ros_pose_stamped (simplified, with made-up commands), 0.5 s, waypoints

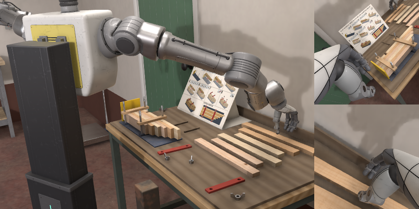R 637 -596 70, 3 10 -99, 89 -46 -2, 40, tips 14 23 134, 25 79 135, 6 79 135, -11 79 132. L 523 337 314, -8 -7 -99, -65 76 0, 39, tips 14 -23 134, 24 -78 136, 7 -79 136, -11 -79 131. Base. Camera -906 -996 716, 79 54 -31, 54 -84 -8
right_pose: {position: {x: 0.6366, y: -0.5962, z: 0.0698}, orientation: {x: -0.854, y: -0.517, z: -0.042, w: 0.035}}
right_gripper: {position: 0.0399}
right_thumb: {thumb_x: 0.0140, thumb_y: 0.0227, thumb_z: 0.1343}
right_index: {index_x: 0.0248, index_y: 0.0788, index_z: 0.1353}
right_middle: {middle_x: 0.0062, middle_y: 0.0788, middle_z: 0.1352}
right_ring: {ring_x: -0.0110, ring_y: 0.0790, ring_z: 0.1318}
left_pose: {position: {x: 0.5231, y: 0.3369, z: 0.3137}, orientation: {x: 0.347, y: -0.936, z: 0.018, w: 0.050}}
left_gripper: {position: 0.0392}
left_thumb: {thumb_x: 0.0141, thumb_y: -0.0232, thumb_z: 0.1340}
left_index: {index_x: 0.0245, index_y: -0.0784, index_z: 0.1358}
left_middle: {middle_x: 0.0068, middle_y: -0.0788, middle_z: 0.1357}
left_ring: {ring_x: -0.0111, ring_y: -0.0788, ring_z: 0.1312}
base: {forward: 0.0000, left: 0.0000, turn_left: 0.000}

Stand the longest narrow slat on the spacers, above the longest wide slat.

right_pose: {position: {x: 0.6375, y: -0.5924, z: 0.0301}, orientation: {x: -0.854, y: -0.518, z: -0.046, w: 0.028}}
right_gripper: {position: 0.0400}
right_thumb: {thumb_x: 0.0137, thumb_y: 0.0228, thumb_z: 0.1343}
right_index: {index_x: 0.0248, index_y: 0.0789, index_z: 0.1354}
right_middle: {middle_x: 0.0062, middle_y: 0.0789, middle_z: 0.1353}
right_ring: {ring_x: -0.0110, ring_y: 0.0789, ring_z: 0.1318}
left_pose: {position: {x: 0.5232, y: 0.3370, z: 0.3137}, orientation: {x: 0.347, y: -0.936, z: 0.018, w: 0.050}}
left_gripper: {position: 0.0398}
left_thumb: {thumb_x: 0.0144, thumb_y: -0.0231, thumb_z: 0.1340}
left_ring: {ring_x: -0.0110, ring_y: -0.0787, ring_z: 0.1311}
